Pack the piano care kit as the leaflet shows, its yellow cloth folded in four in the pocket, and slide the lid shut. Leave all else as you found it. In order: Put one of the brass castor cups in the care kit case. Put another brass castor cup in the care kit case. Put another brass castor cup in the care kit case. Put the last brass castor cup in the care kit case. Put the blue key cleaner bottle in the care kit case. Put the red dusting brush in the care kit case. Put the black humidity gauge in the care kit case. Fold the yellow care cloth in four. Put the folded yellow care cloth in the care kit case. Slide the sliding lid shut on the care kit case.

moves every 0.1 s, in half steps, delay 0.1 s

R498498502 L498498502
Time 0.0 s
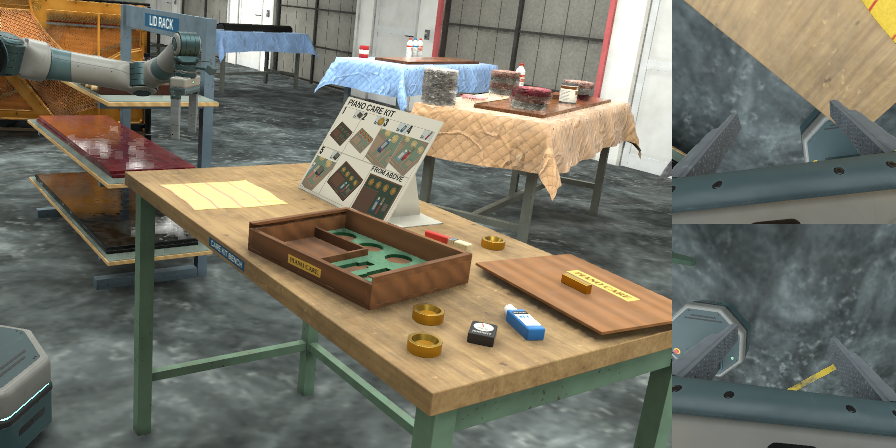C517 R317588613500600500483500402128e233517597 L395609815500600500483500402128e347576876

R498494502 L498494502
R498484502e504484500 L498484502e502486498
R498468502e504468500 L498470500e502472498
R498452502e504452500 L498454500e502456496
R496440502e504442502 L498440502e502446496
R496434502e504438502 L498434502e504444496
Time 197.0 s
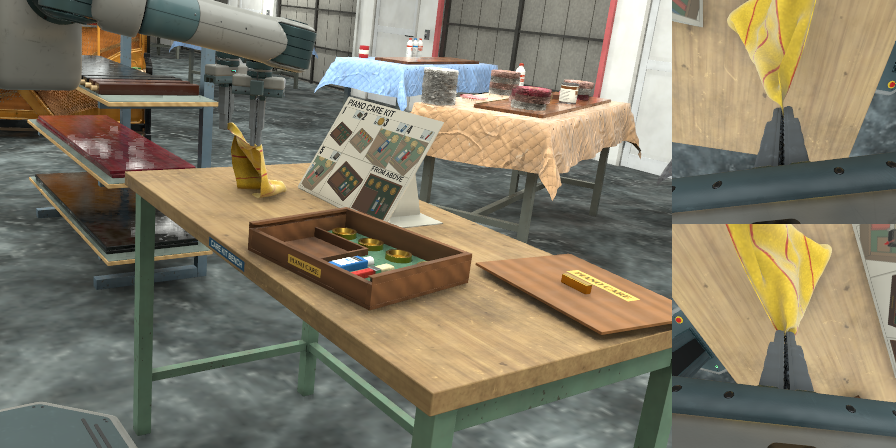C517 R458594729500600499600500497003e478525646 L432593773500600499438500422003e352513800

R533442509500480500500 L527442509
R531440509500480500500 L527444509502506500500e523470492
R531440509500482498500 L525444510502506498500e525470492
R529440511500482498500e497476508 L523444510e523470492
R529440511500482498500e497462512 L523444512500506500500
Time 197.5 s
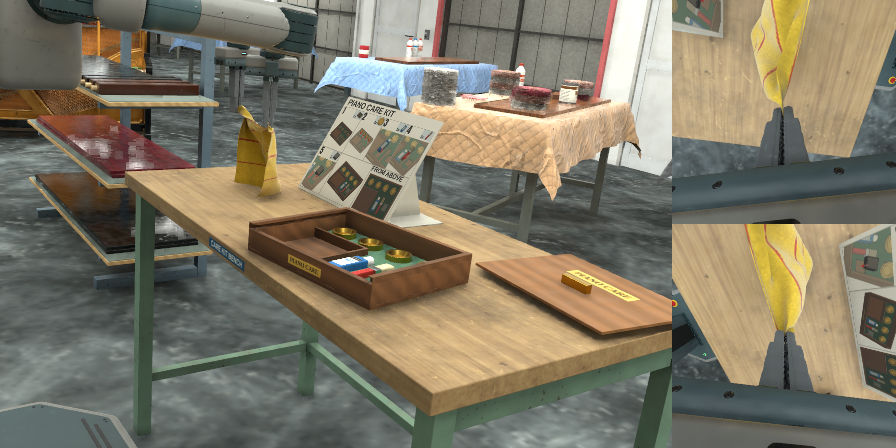C517 R465582732500600499599500511003e478517648 L438581776500600500434500425003e356507799

R531442511500480500500 L521444512500506500500
R533442509500480500500 L523444512500506500500
R533446507500482500500 L523446510
R531446507500482500500 L525446508502504500500
R527450507500484500500 L524450506502504500500
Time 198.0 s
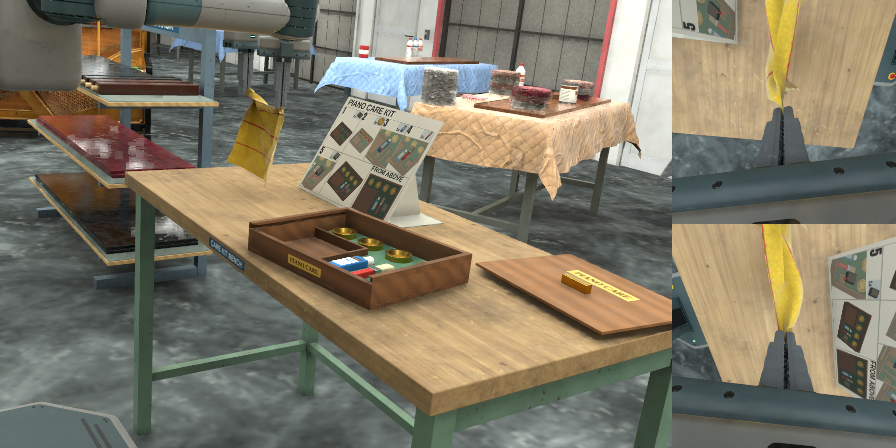C517 R472570735500600499597500525003e478509650 L443569779501600499432500427003e359501798

R524454506500484498500 L520454506502506500500
R520462504500488498500 L516462505
R514470501500490498500 L510470505
R508482499 L506480503
hold
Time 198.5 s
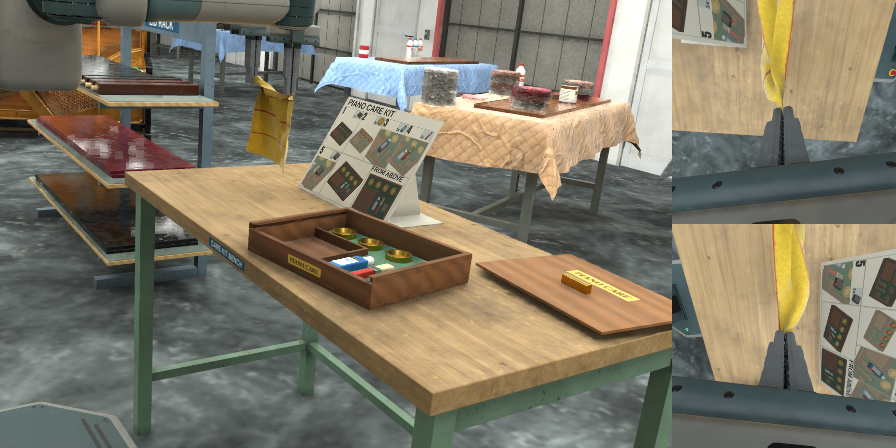C517 R477562736500600499594500535003e477504652 L447561781500600500430500429003e363497796

hold
hold
hold
hold
hold
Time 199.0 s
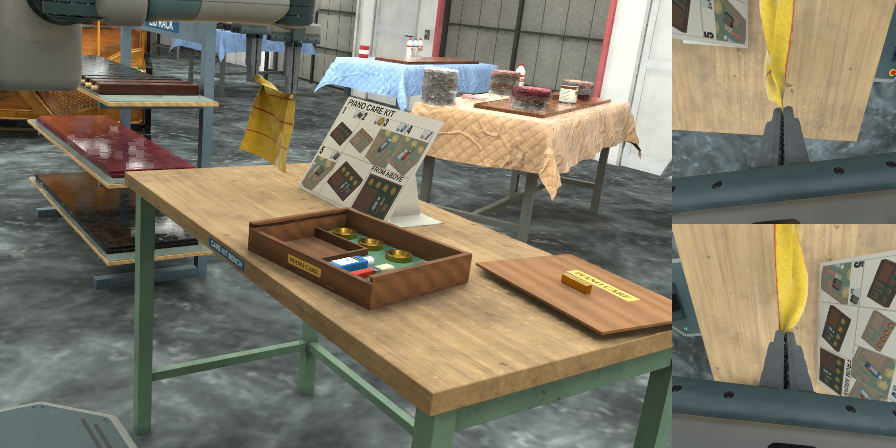C517 R477561737501600499594500535003e477503652 L448561781500600500430500429003e363497795

hold
hold
hold
hold
hold
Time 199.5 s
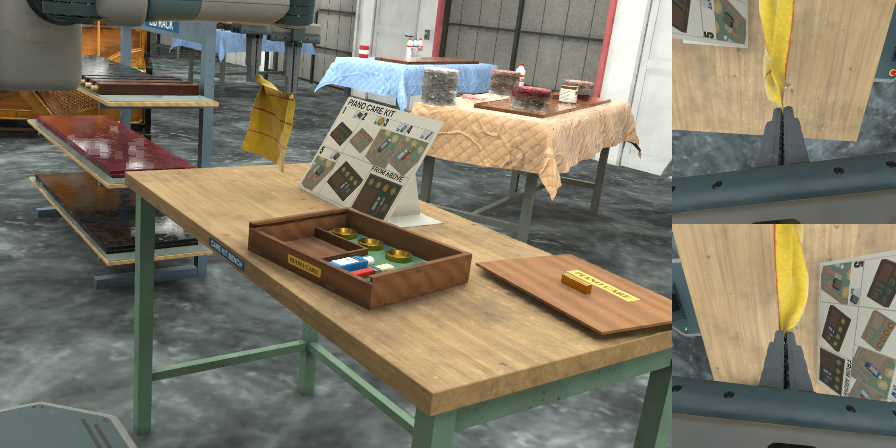C517 R477561737501600499594500535003e477503652 L448561781500600500430500429003e363497795

hold
hold
hold
hold
hold
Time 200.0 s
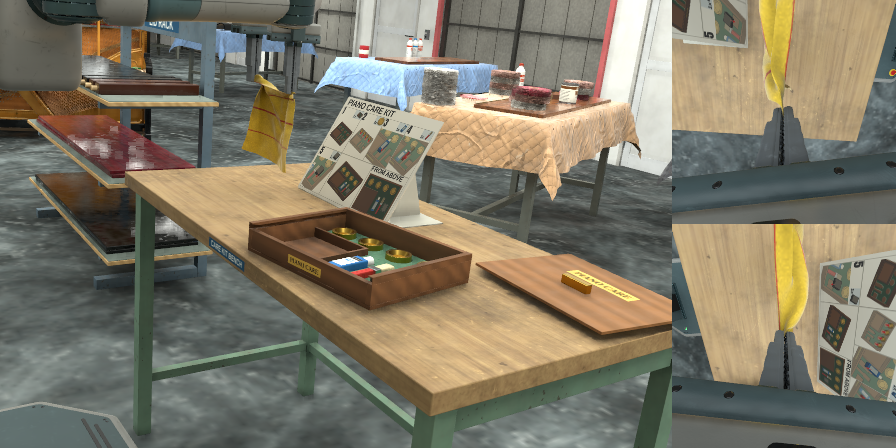C517 R477561737501600499594500535003e477503652 L448561781500600500430500429003e363497795

hold
hold
hold
hold
hold
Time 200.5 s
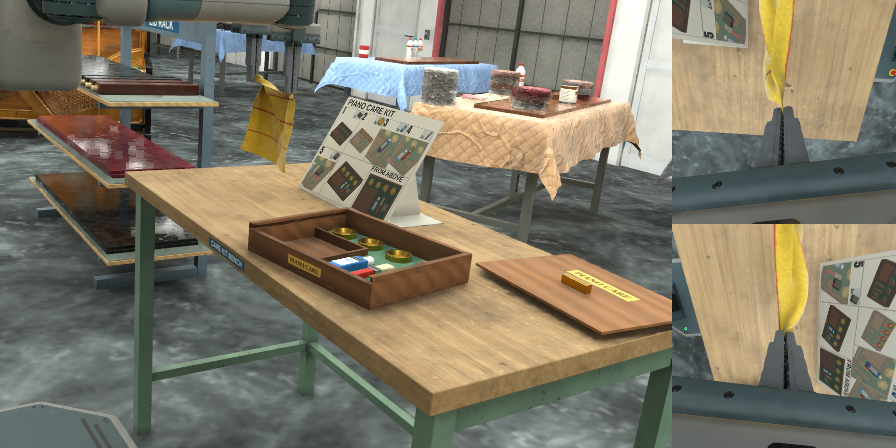C517 R477561737501600499594500535003e477503652 L448561781500600500430500429003e363497795

hold
hold
hold
hold
hold
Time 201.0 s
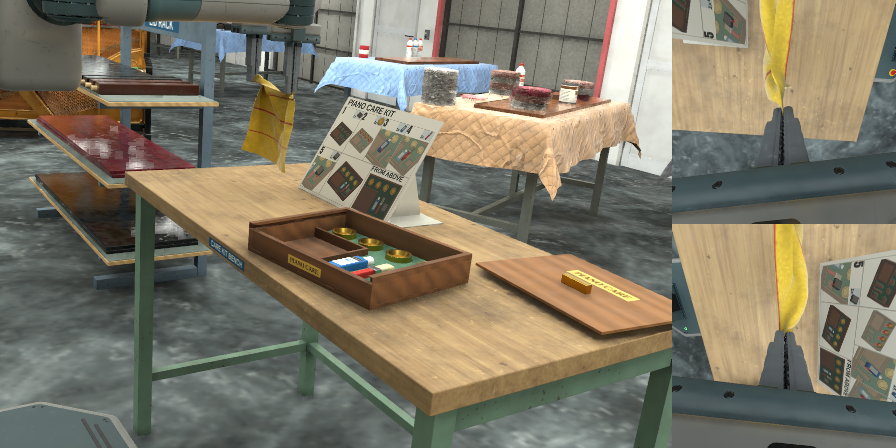C517 R477561737501600499594500535003e477503652 L448561781500600500430500429003e363497795

hold
hold
hold
hold
hold
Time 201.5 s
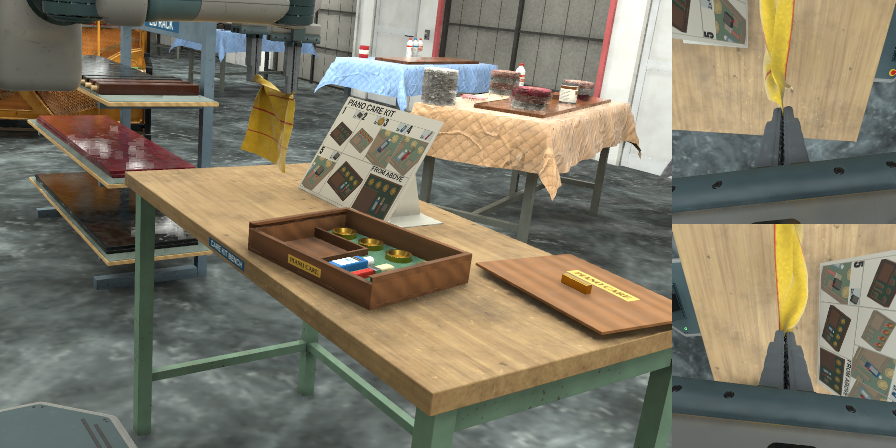C517 R477561737501600499594500535003e477503652 L448561781500600500430500429003e363497795

hold
hold
R504498498 L502500500
R508500501 L508504503
R514504505 L513506507500502500500
R517508508 L519508510
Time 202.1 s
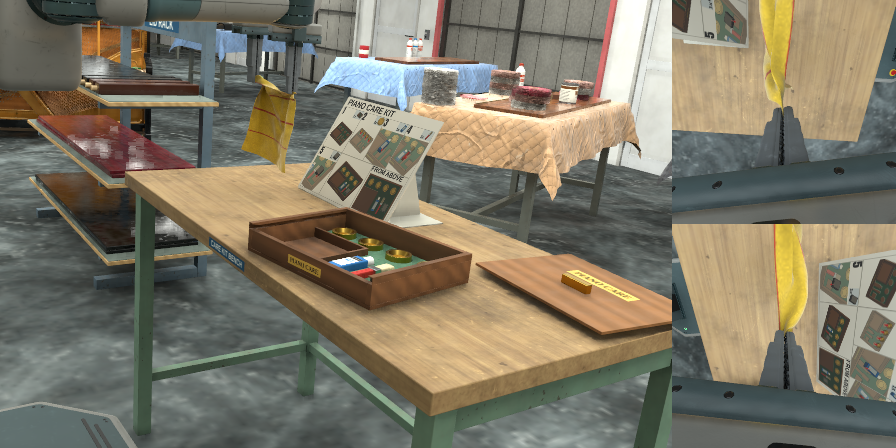C517 R478561737501600499594500535003e476503652 L449561781500600500429500429003e364497795

R521510512 L523510512e527502487
R521510512502498500500 L527512515
R521512512 L525512514502500500500
R519514510 L523514512
R514518505500502500500 L513518507
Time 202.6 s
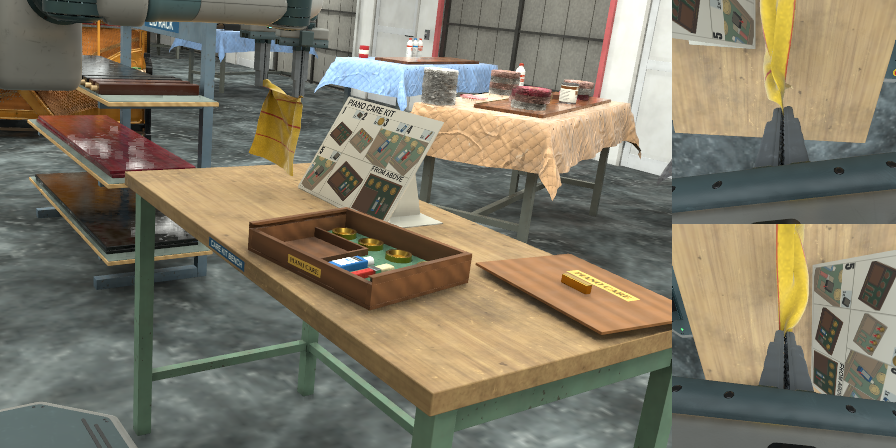C517 R482564740500600500593500536003e475504655 L454564785500600499429500430003e368497793

R504520498 L504520500502498500500
R489526491500506500500 L489524491502494500500
R475530484500508500500 L478528482502492500500
R468532477500510500500 L468532477500490500500
R462532474500510500500e510524481 L462534474500490500500
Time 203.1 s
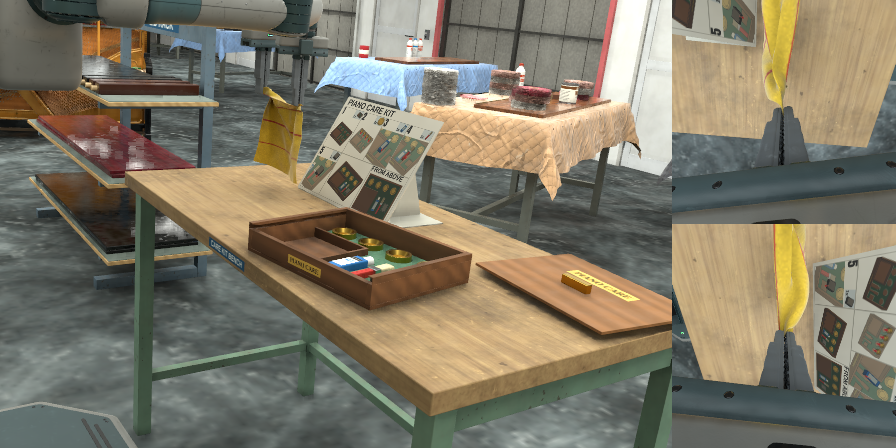C517 R481570740500600500595500532003e475508655 L453570784500600501431500427003e369500793

R460534474500510500500e510520479 L460536474500490500500
R460534474500510500500 L460536472500490500500
R462536472500510500500 L460536472500490500500
R460536472500510500500 L460534472500490500500
R463536470500510500500 L460534472500490500500
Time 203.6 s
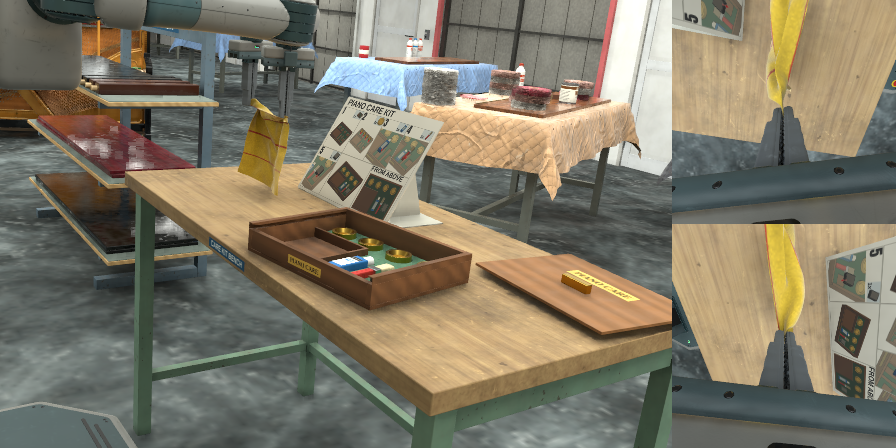C517 R474577736500600500597500526003e478512650 L446577780500600501437501423003e362504796

R463536470500510500500 L462536472498490500500
R465536471500508502500 L460536472498490500500
R462536472500508502500 L462536472500492500500e483518506
R462536472500510500500 L462536474500492500500e483512506
R460538474500510500500 L462538474500490502500e485518505
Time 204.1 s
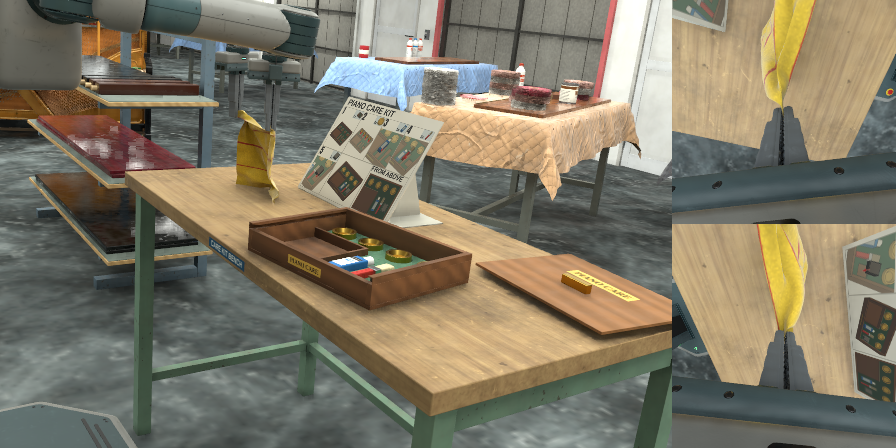C517 R465586730500600500598500518003e479518646 L437586774501600500443501418003e356509799

R460538472500510500500 L460536474500490502500e485520505
R462536474500510500500 L460534474500490500500
R462538472500510502500 L462536474500490500500
R464536475500510500500 L462536474500490500500
R466536473500510500500 L464538475500490500500
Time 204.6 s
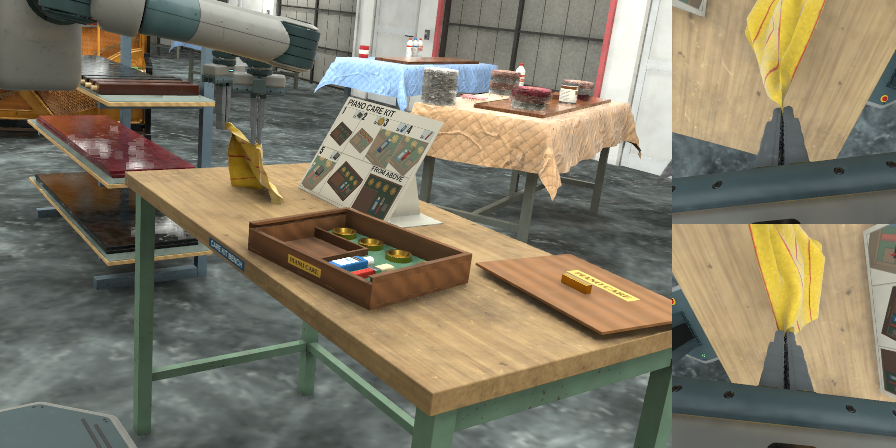C517 R457595725500600500599500511003e480525643 L429594769500600500449500414003e351512801

R466536473500508500500 L464538475500490500500
R464536473500508500500 L464536475500490500500
R464538473500508500500 L462538474500490500500
R462540472500510502500e497526492 L462536474500490500500
R462538472500510500500 L460538474500490500500
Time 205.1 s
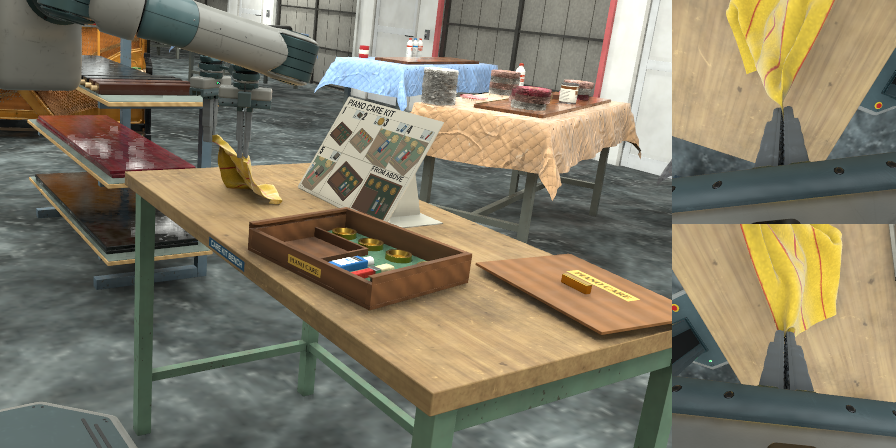C517 R450603719500600500600500504003e480531640 L421603764501600500456500410003e347517801

R462536472500510500500 L462536474500490502500
R465536471498510500500 L464536475500490502500
R466536473500510500500 L464536475500490500500
R464536473500510500500 L464538475502492500500e488520501
R462536472500510500500 L462538474502492500500e490520499
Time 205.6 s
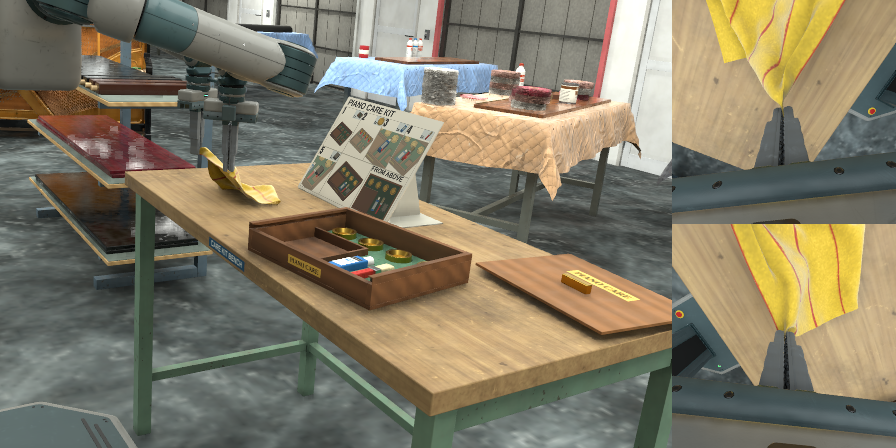C517 R442611714500600500600500496003e479537638 L413611758500600500463500407003e344522802

R462536472500510500500 L464536475500490500500e490520499
R462538472500508500500 L462534476500490500500
R464538475500508500500 L462534476500490500500
R466536477498510500500 L464534477500490500500
R470534477498510500500 L468536477500490500500
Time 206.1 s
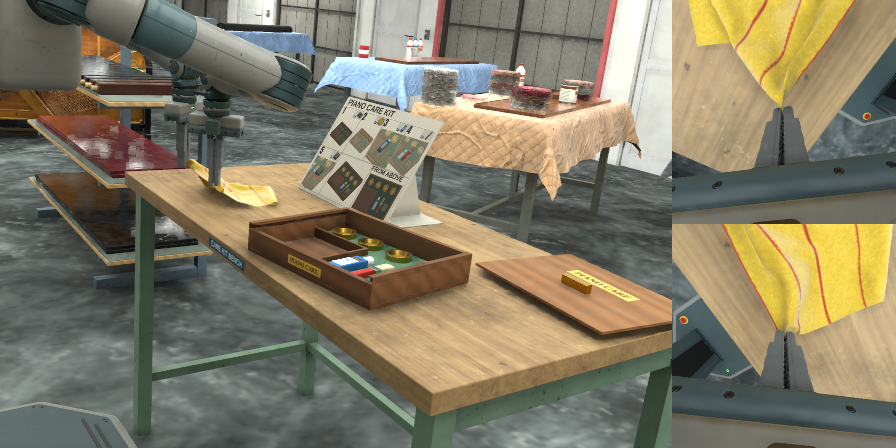C517 R434620709500600500599500489003e477544636 L406620754500600500469500405003e340527802

R476532482 L474532481
R483528484500504500500 L481528488502494500500
R491524491 L489524493
R498522496 L496522498
R502518498 L502518500
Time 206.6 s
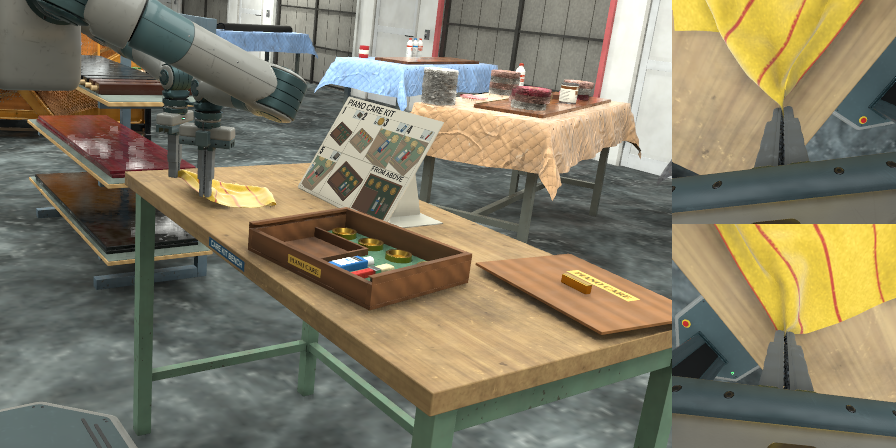C517 R430626707500600500599500485003e475549635 L401626751501600500473500404003e338532801

R504516500500500500500 L504514502
R504512498 L504512502
R504510498 L504510500
hold
hold
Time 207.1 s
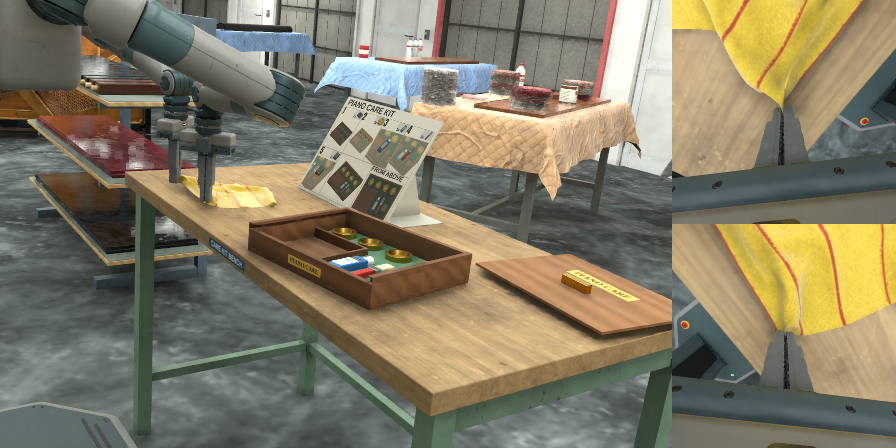C517 R430630707500600500599500485003e474551635 L402630751500600500474500404003e339534800

L500498500
hold
hold
R500498496500500500522 L500498500500500502522
hold
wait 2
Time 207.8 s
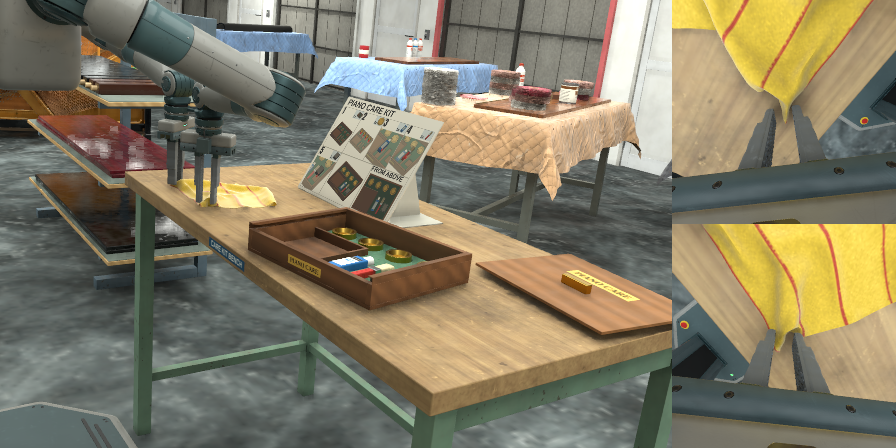C517 R430630707500600500599500485025e474552635 L402630751500600500474500404025e339534800

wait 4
L500496496
hold
hold
hold
R498492496 L496492496
R497484492 L492484497
R497474488 L488474499
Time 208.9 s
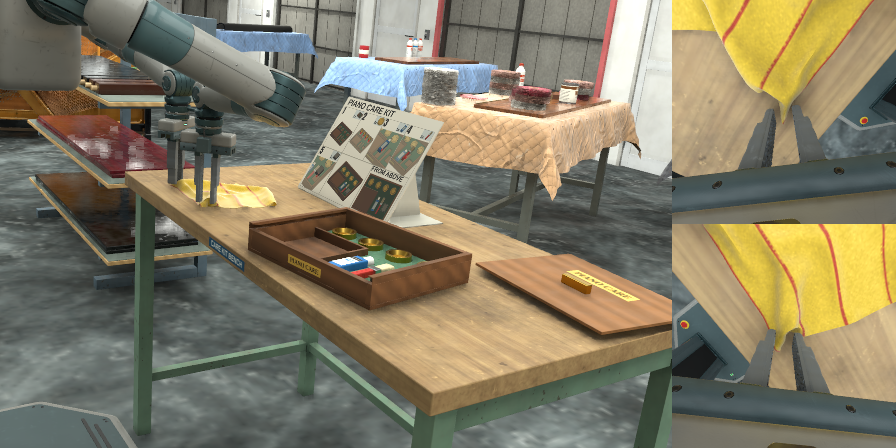C517 R430630707500600500599500485025e474551635 L402630751500600500474500404025e339534800

R497468486 L486466499
R498464484 L488462501
R499460486 L490460503500502500500
R507460491500492500500 L495460506500508500500
R514462499500484500500e514464501 L505462509500516500500e503470506
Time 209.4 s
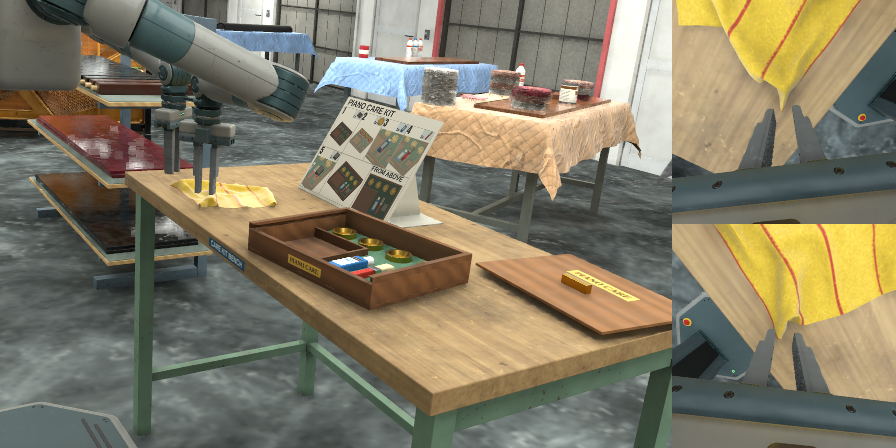C517 R430623704500600500599500485025e476548633 L399623752500600500473500404025e336531802

R523464508500476500500 L519464512500524500500
R531466517500470500500 L531468515500530500500
R534470521498466500500 L537468516500534500500
R536470523500464500500 L539468516500534500500
R536472523500464500500 L539470516500536500500
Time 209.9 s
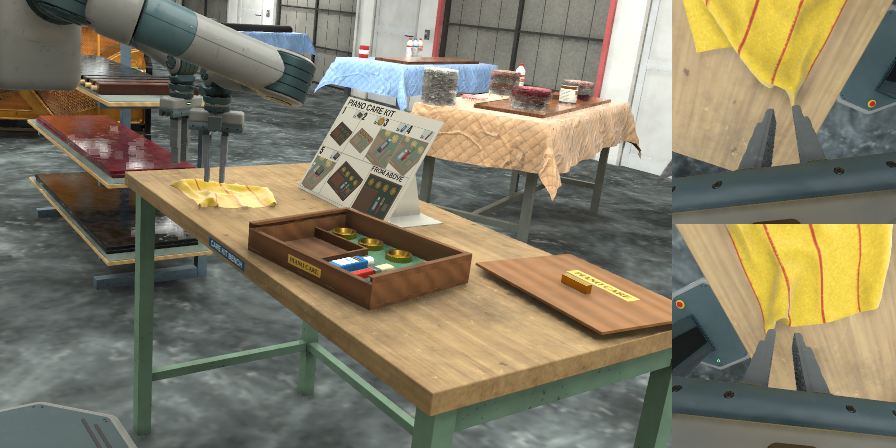C517 R436616707500600500600500505025e479541634 L405615755500600500454500411025e338525803

R536470523500464500500 L539470516502536500500
R536470523500464500500 L539470516502536498500
R536468525500464500500 L539468516500536498500
R536472525500466500500 L539470518500534500500
R534472523500466500500 L539472516500534500500
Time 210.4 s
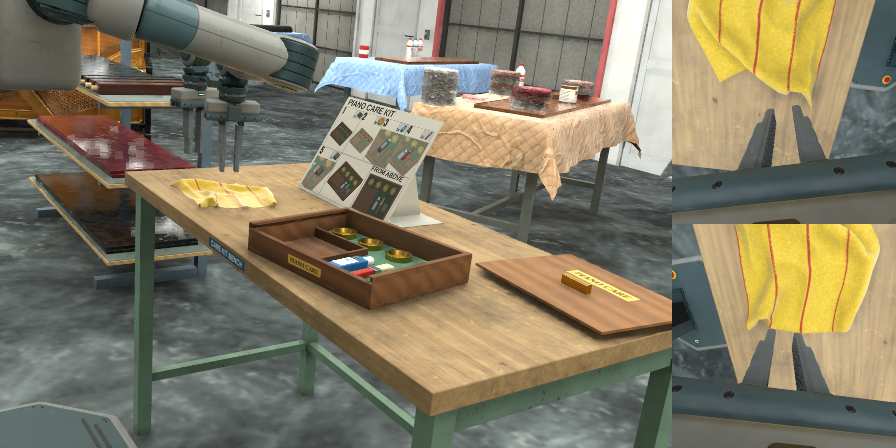C517 R444609713500600499595500532025e480534637 L413609759501600500432500426025e343520802

R530476521502468500500 L535476515502530500500
R526478519502472500500 L531476513502528498500
R523480514502478500500 L525480510500522498500
R517484510500482500500 L520484506500518500500e518488496
R510488505 L512490503500512500500e514486497
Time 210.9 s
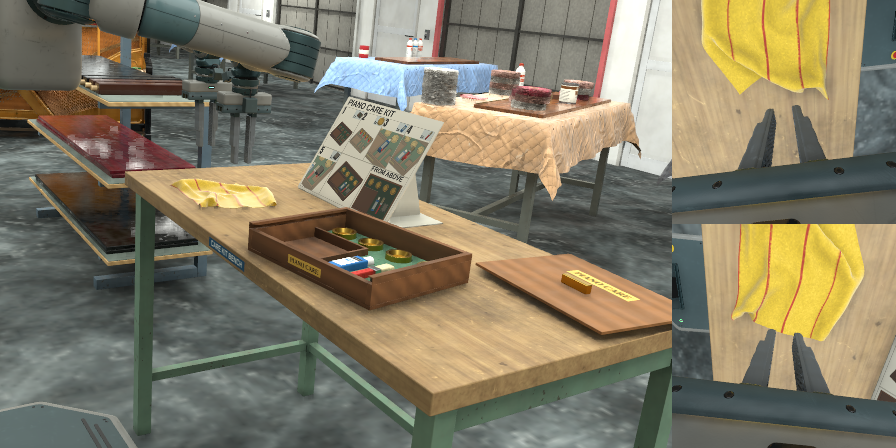C517 R450605718499600500586501551025e480529639 L420605763501600500418500442025e347517802

Le512490497
L502496498
hold
hold
R500506498500502498522 L508506499500498500482
R500514498 L518514502500496500500
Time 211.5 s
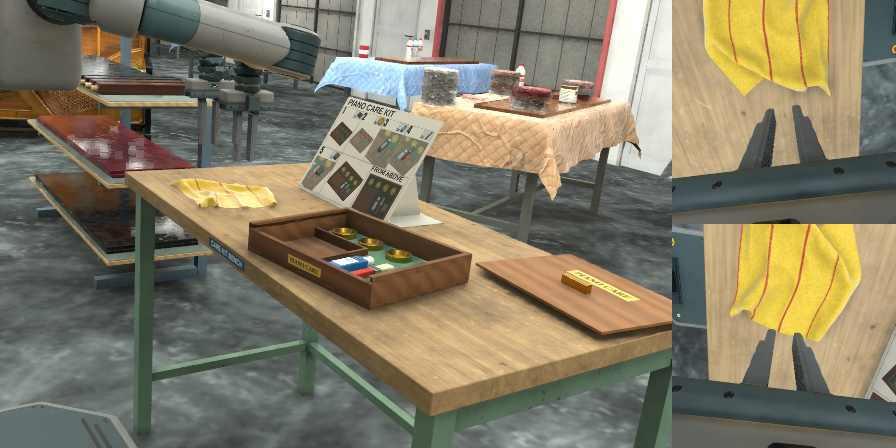C517 R451604719499600499584501554025e481528639 L422604763501600500416500446025e348515801

R502524498500506500500 L532522503500494500500
R504530498502508500500 L542528504502492500500
R504536500502510500500 L550534505502492500500
R504542500502510498500 L556540505502490500500
R506544503500510498500 L558544507500490500500
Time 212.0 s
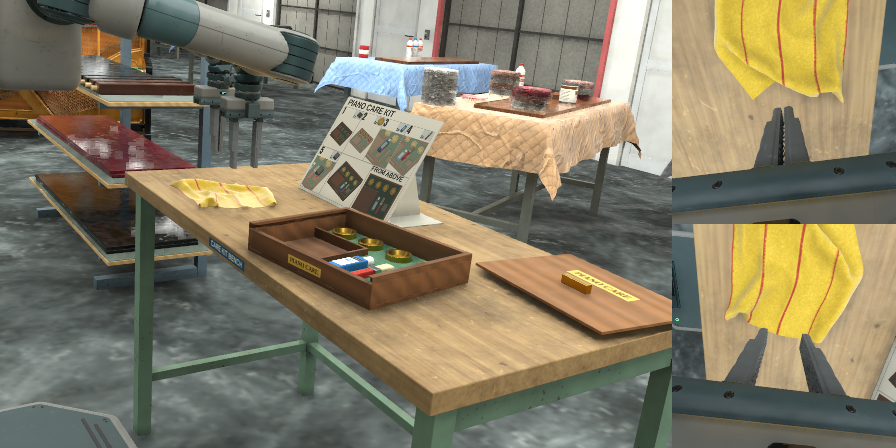C517 R452608719500600500586500551047e480531639 L427608764500600500418500443003e354518799

R506546501500510500500e491520507 L558546507500490498500
R506546503500510500500e492520503 L552546507500490498500
R504546500502510498500 L542546504502492498500
R502548500 L530546503
R500550498 L516548500
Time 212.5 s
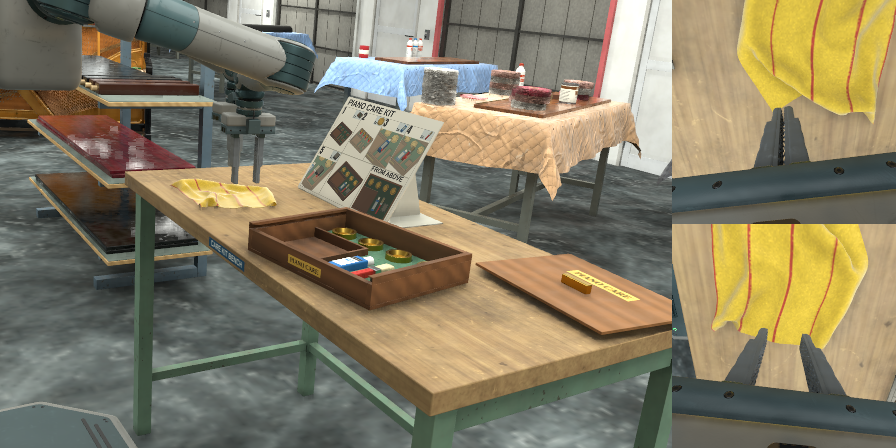C517 R453618720500600500590500544047e478536640 L439618766500600500423500437003e364525794

R498546498500500500500 L508546499
R498540496 L502542498
R498534498 L500534498
R498526498 L500526498
R498516498
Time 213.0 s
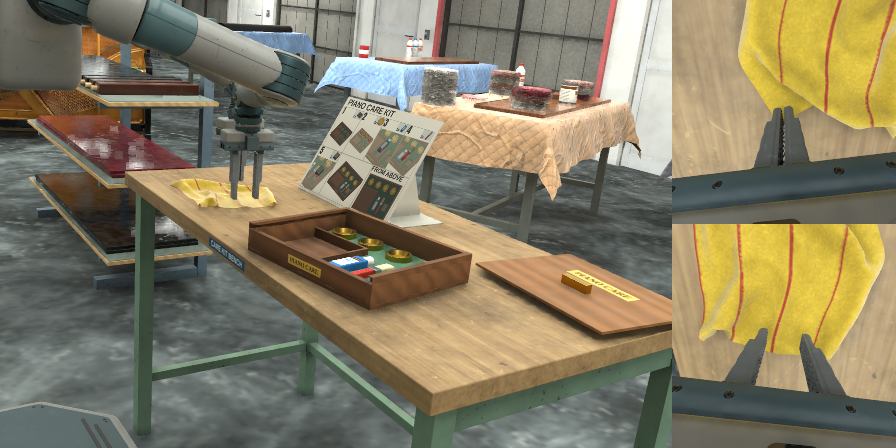C517 R453629720501600500590500543047e476542640 L443629767500600500423500436003e367531791

L498506498
hold
hold
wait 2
R500500496
R500502496 L500500498
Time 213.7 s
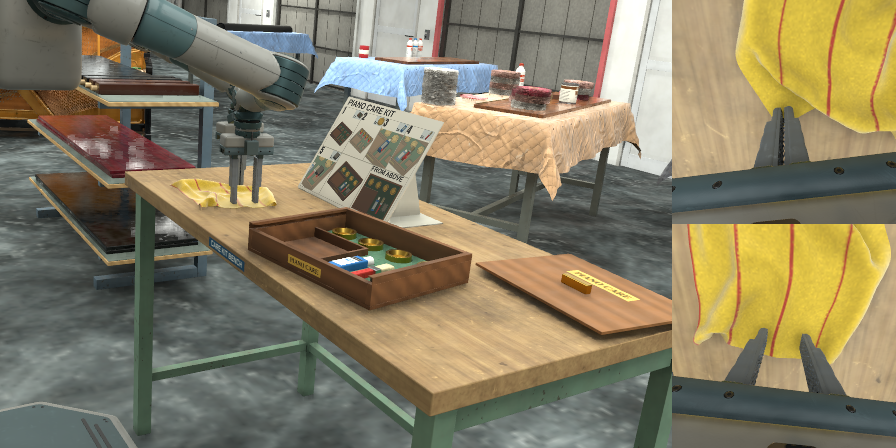C517 R453632720501600500590499543047e475543640 L443632767500600501423501436003e367532790

R498504498 L500502498
R498504498 L498504496
R498504498 L498504496
L498504498
R500502498 L498504498
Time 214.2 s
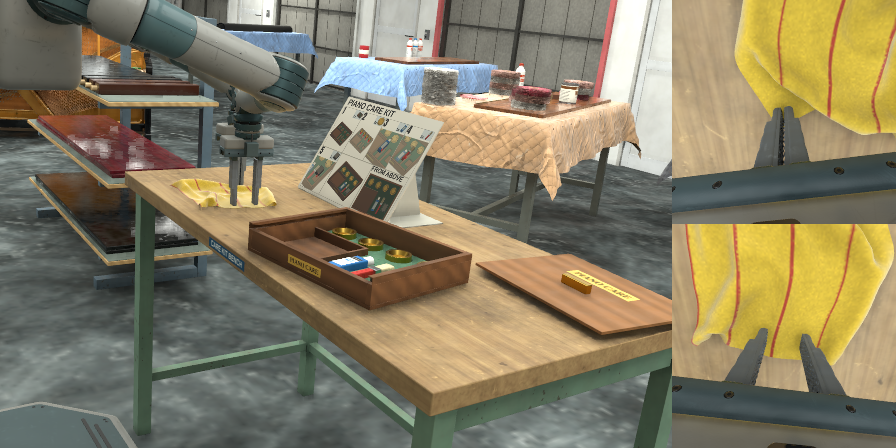C517 R453633720501600500590500543047e475544640 L443633767500600501423501436003e367533790

R500504498 L498504498
hold
hold
L500504500
L504504504500506500500
L507504513500514500500
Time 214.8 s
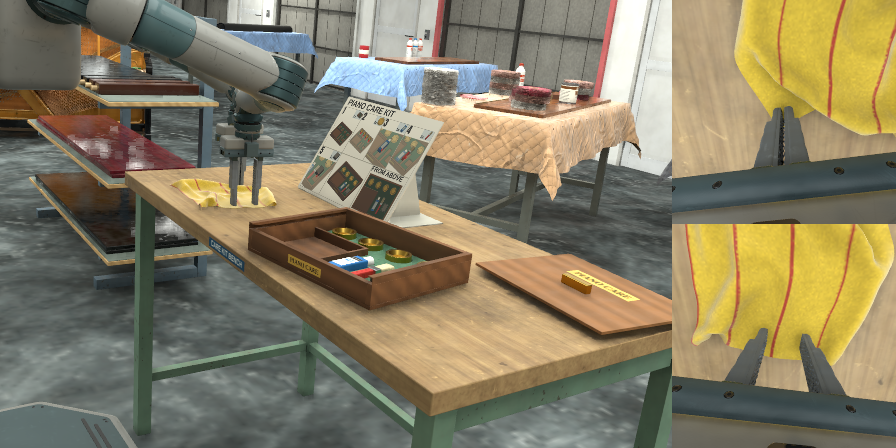C517 R453633720500600500590500543047e475544640 L443633767500600501423501436003e367533790

R500502498 L510502517500518500500
L512502521500520500500
L512502519500520500500
L512502521500520500500
L512502519500520500500
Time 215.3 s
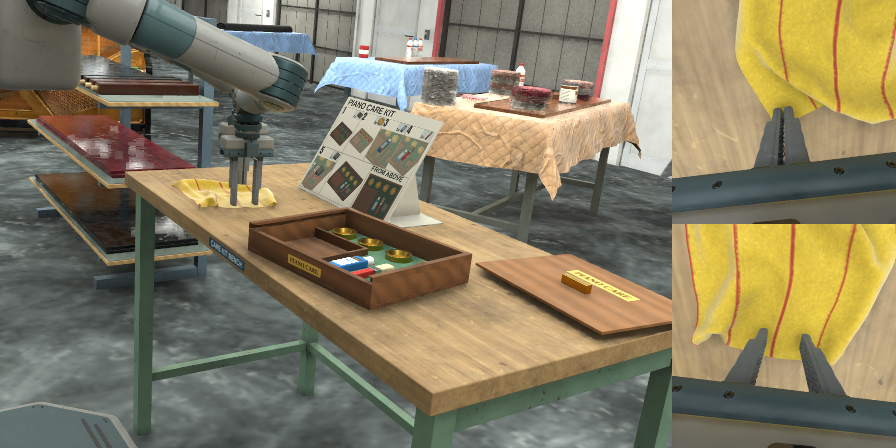C517 R453633720500600500590500543047e475544640 L445633770500600500416500445003e368533789

L512502519502520500500
L512502519502520500500
L510502519502520500500
L510502517500518498500
L510502517500518498500
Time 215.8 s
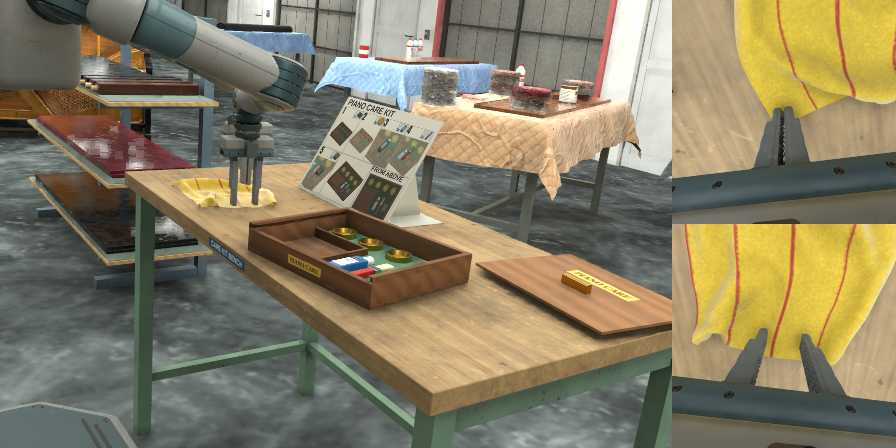C517 R453633720500600500590500543047e475544640 L448633774500600500409500458003e370533788

L511502515500516500500
L509502515500516500500
L509502515500514500500
L507502513502514500500
L505502509
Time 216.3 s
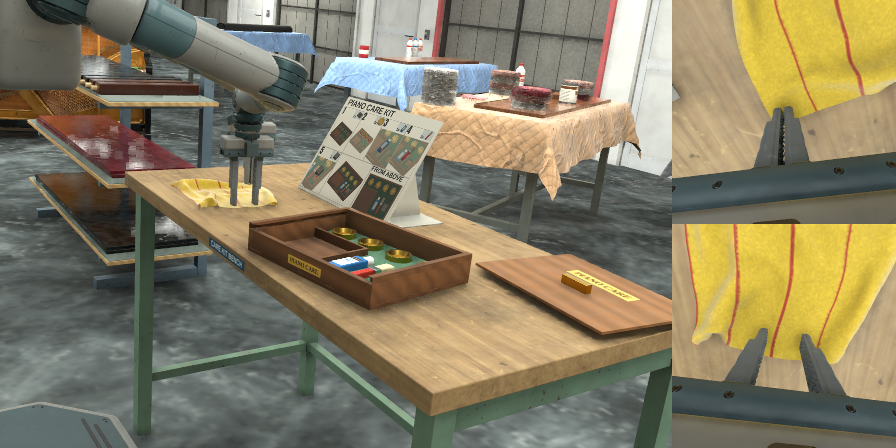C517 R453633720500600500590500543047e475544640 L450633777500600500405500470003e371533788

R500504498 L502502504
hold
hold
L498494502
L498486500
L498472502
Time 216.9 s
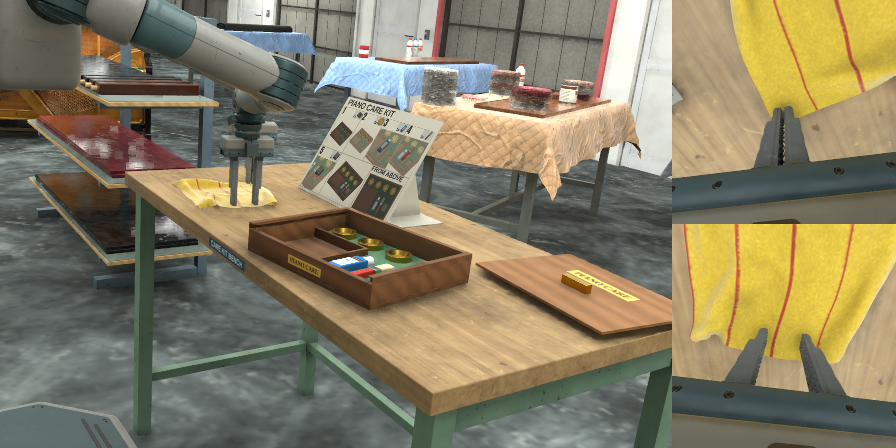C517 R453633720500600500590500543047e475544640 L451633779500600500403500474003e372533787

L498460500
L492458495500498498500
L485464489500496500500
L476474480498492500500
L468480475498490500500
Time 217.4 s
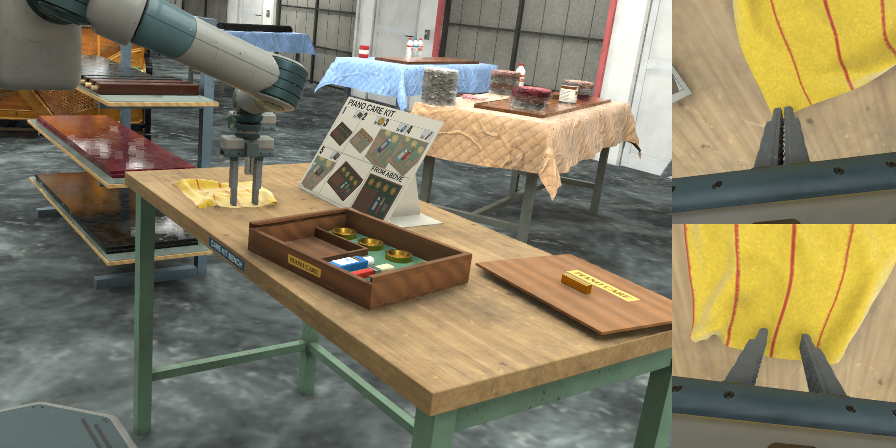C517 R453633720500600500590500543047e475544640 L450626778501600501404501473003e370529790

L463488470500488500500
L463490470500488500500
L468492473500490500500e487494509
L476494480498492500500e489494507
L485496487
